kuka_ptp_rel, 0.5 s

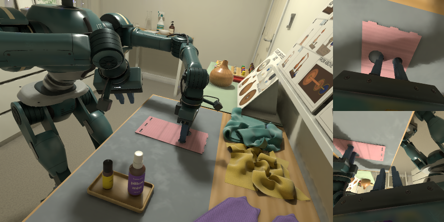R joints 102 47 -94 102 -48 73 -78, 410 -87 149, -24 57 -78, -80 -57 -17, 18. L joints 92 16 -98 71 -86 83 -111, 545 66 12, 0 0 -100, 26 -97 0, 29. Torso joints 255. Base. Camera 778 -489 412, -44 77 -47, 82 55 14

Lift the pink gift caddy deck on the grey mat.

R: PTP_REL {A1 -8.70, A2 -2.28, A3 -1.20, A4 -1.17, A5 1.31, A6 -17.03, A7 9.85}
L: PTP_REL {A1 -0.01, A2 -0.07, A3 0.00, A4 -0.04, A5 -0.01, A6 0.00, A7 0.03}
L: GRIP(20.0)
